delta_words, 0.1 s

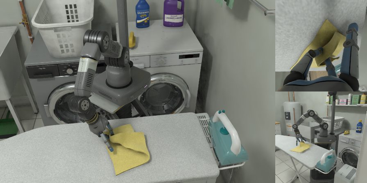R -152 901 849, 41 91 9, 89 -42 19, 0, tips 0 -1 124, 85 0 118, 0 13 129, -77 0 122. Camera 1816, -2 61 79, 100 3 0

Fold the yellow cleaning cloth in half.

R right 0 close 1t500506494i502500498m500478486r495500497
